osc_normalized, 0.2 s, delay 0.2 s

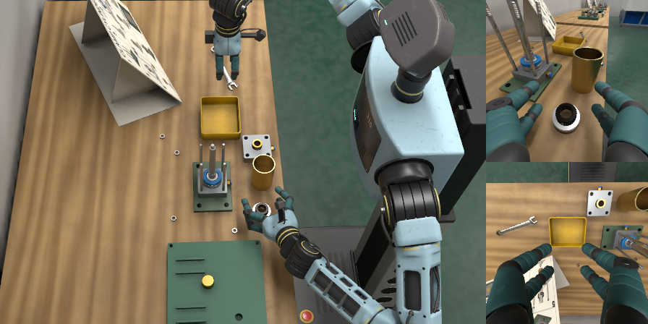R 416 -241 231, 0 0 -100, 0 100 0, 40, tips 18 -28 131, 19 28 131, -19 28 131, -19 -28 131. L 333 56 60, 31 -87 -37, -94 -34 0, 75, tips 18 45 131, 19 -46 131, -19 -45 132, -19 45 132. Base. Camera 497 816 1447, -7 -54 -84, -100 6 5

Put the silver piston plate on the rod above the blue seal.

[0.000, 0.000, 0.000, 0.000, 0.000, 0.000, 0.28, 0.000, 0.000, 0.000, 0.000, 0.000, 0.000, 0.000, 0.000, 0.000, 0.000, 0.000, 0.000, 0.000, -0.002, -0.075, 0.000, 0.000, 0.000, -0.33, 0.000, 0.000, 0.000, 0.000, 0.000, 0.000, 0.000, 0.000, 0.000, 0.000, 0.000, 0.000, 0.000, 0.000, 0.000]
